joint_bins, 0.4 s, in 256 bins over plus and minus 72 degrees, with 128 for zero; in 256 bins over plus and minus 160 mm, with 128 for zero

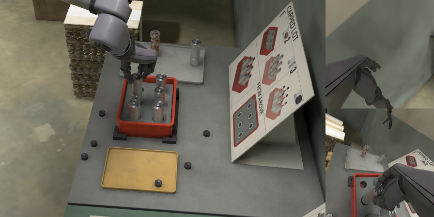R joints -6 41 85 78 -67 -75, 373 -439 961, 0 0 -100, 49 87 0, 25, tips 15 27 124, 22 66 125, 5 66 125, -12 42 56, -28 40 51. L joints 21 19 73 22 -58 -7, 592 425 1036, 0 0 -100, -100 0 0, 96, tips 15 12 123, 26 -105 124, 5 -106 125, -16 -106 122, -40 -102 103. Torso joints 705. Base. Camera 647 -1364 1751, -15 71 -69, 97 24 4

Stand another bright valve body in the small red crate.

129 127 126 128 128 127 27 128 128 128 128 128 128 128 128 128 128 128 128 128 128 128 128 128 128 128 128 128 255 128 128 128 128 128 128 128 128 128 128 128 128 128 128 128 128 128 128 128
